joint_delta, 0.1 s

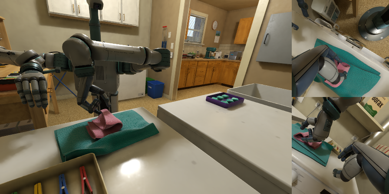R joints 114 69 74 135 39 44 -134, 506 -60 88, 39 26 -88, 73 49 47, 36, tips 15 22 122, 21 73 123, 4 73 123, -13 74 120, -27 75 108. L joints 107 37 87 102 -41 -125 29, 475 129 58, -4 71 -70, -21 68 70, 14, tips 14 -24 122, 15 -71 123, 6 -36 87, -8 -32 78, -18 -32 71. Torso joints 664. Camera 936 249 284, -93 8 -35, 6 100 5

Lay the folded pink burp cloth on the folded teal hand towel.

R500500500500500500500501t500499500i500500500m500500500l499499500 L507505498502508497500501t500500500i500499500m500500500r500500500l500500500
